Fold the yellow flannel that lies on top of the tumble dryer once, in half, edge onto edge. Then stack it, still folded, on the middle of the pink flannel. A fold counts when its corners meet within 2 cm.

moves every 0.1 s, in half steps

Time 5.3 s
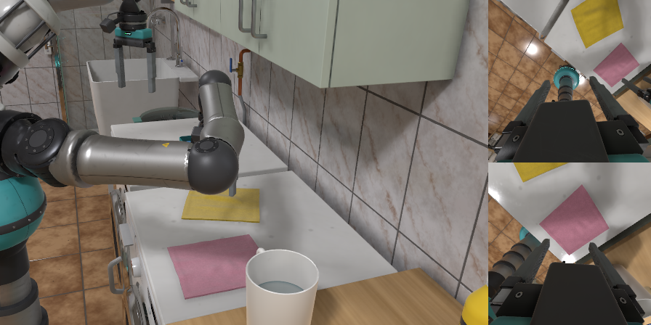C524 R485624489500600499590500457080e486578423 L434580539500600500590500457080e369535526

R500500500500500500497 L500500500500500500497
R490500515500506500500 L507510514501504498500
R472502539501516498493 L516526534505510494496
R457504563503524497500 L524542555508518491500
R450506578504530495489 L531554566510522488496
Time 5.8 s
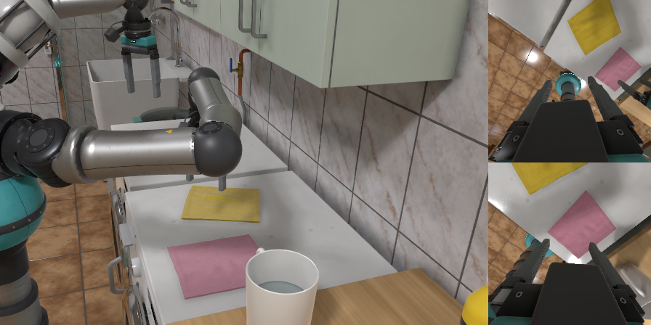C524 R478625498502600500584499445080e488574430 L438587548505600504585497448070e370538529

R448510579504534495500 L535560569512524486500
R451514579503536497488 L537564568512526486496e504536527
R455518575504536495500 L535566564510526485500e504536527
R459520570505536497496e486470578 L535568561510528485495e501540527
R464524564505536497500 L535570558513528485500
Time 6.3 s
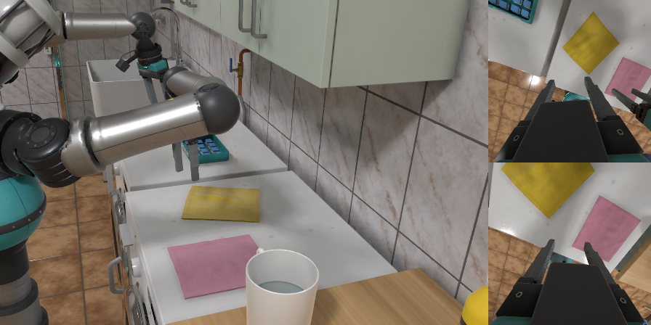C524 R466629519507600501561497421060e487564453 L448604565520597510569493428060e372549537

R471526559504536495496 L533574554513528485496
R476530556504536495500 L532578548513528485500
R479530553504536495495 L532578543514528483495
R483532548504536495500 L530578536513528482500
R487536544504536495496 L527578530511528483496
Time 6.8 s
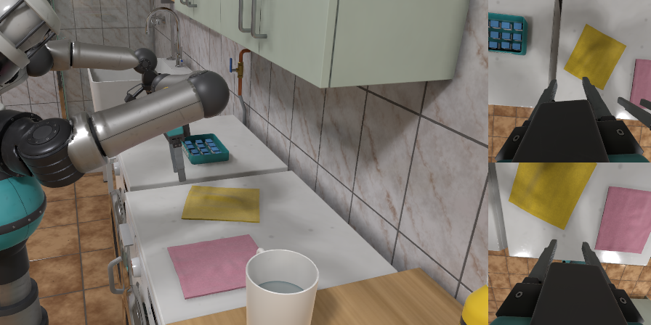C524 R460638533512599501531497405048e481563472 L456626577538592513547494412048e371564544

R490538539505536497500 L525578524513528485500e494552516
R496538533504536495496e481508541 L524580518513528485495e494554513
R499538528505536494500e480508538 L521582510511528483500e491560513
R502540528505536494493e483514535 L517582504511528483493
R511554525503528497500e488526529 L518586497510522488500
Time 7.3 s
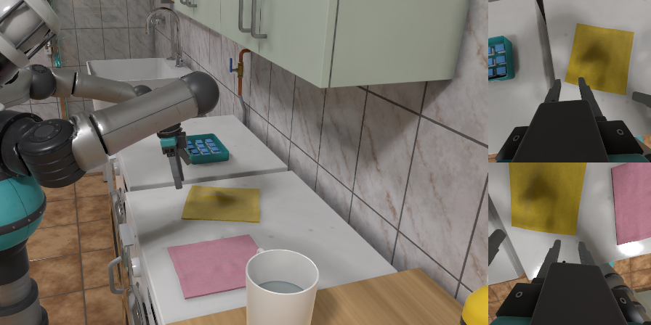C524 R460649541517599499497500400036e476566483 L462648580554584511522499402035e369580548

R520572520501514498496e492540528 L523586491505510494497
R525576511e499544517 L525576489
R525566505e501536508 L522560490
R517540501 L514536493
R506516500 L505516497
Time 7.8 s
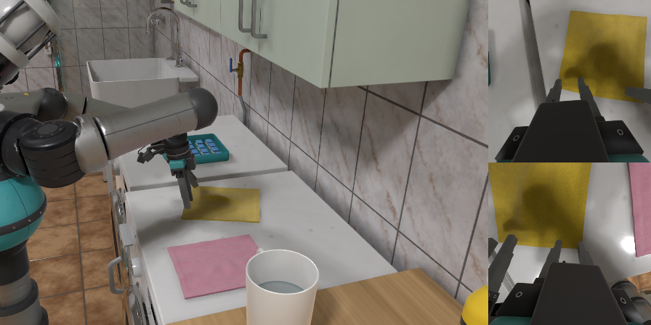C524 R465664544518598499494500400032e475575488 L467664578555583511520500402032e376594544

hold
hold
hold
R501508498 L504506501
R503522497 L510518501
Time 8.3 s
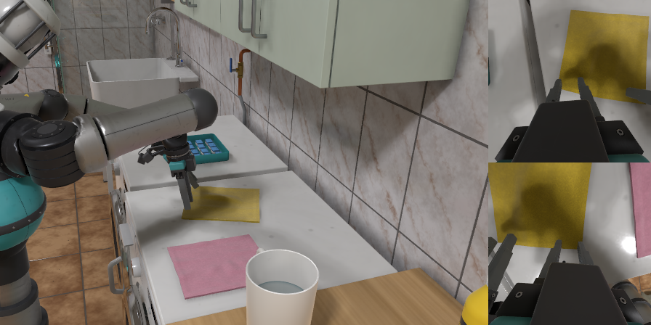C524 R465666543518598499494500400032e475575487 L468665578555583511520500402032e376594543

R504534495 L514528499
R504536495 L514530499
R501528496 L511524499
R501514498 L507514501
R501512498 L503512500
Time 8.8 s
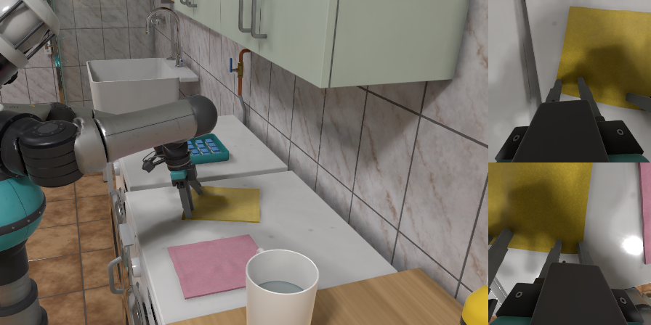C524 R466671542518598499494500400032e475579488 L470669578556582511520500402032e383601536

R501510498499500502491 L500510500500500503491
R500510500 L500510497
R502510504500500500490 L501510496499500502490
R502508504500500500490 L498510496500500500490
R502508504499500502491 L500510494500500500490
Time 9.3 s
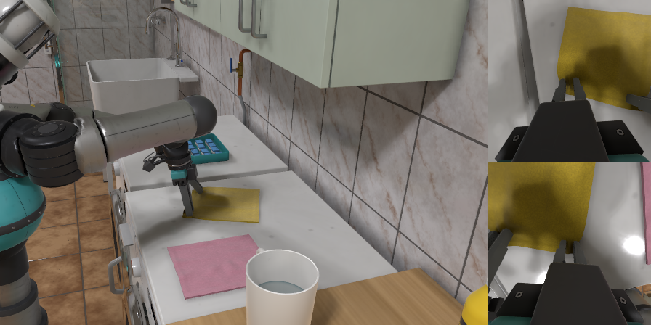C524 R466671543518598500494501400011e475580488 L471669577556582511520500402012e383601536

R500508506499500502493 L498510496500500503493
R500510506498500499495 L497510495500500503494
L498510496
hold
hold
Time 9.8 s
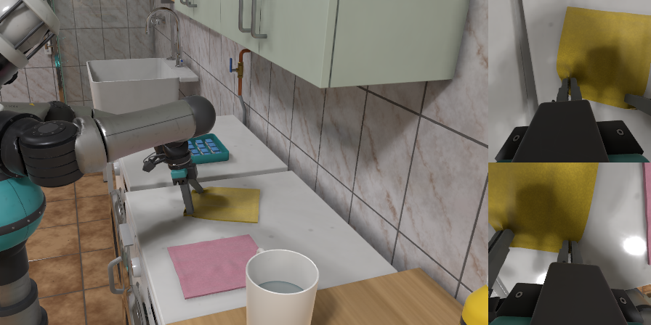C524 R466671544518598499494500400005e474580489 L471669576556582511520500402004e382600537

R495480496500500503500 L494480495
R490446494500500503490 L487448491
R481418489 L478418489499498502500
R472408481499500502500e503446484 L469408481e451408539
R461410475 L458410475e446400533
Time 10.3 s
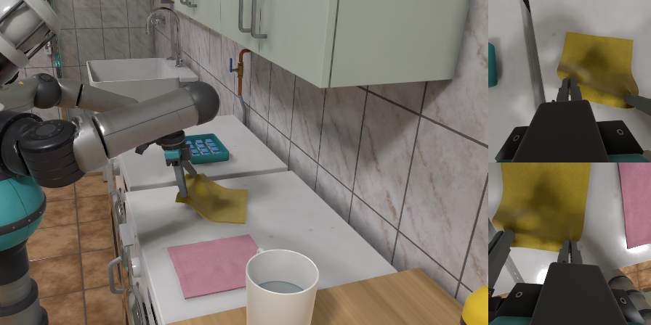C524 R461654542517599500494501400004e476571485 L466652573554583512520500402004e373585546

R452416470 L449416470e438408526
R445420463 L443420465e435416518
R441422461 L442420464
R443424462 L443422462
R446426465 L447424463
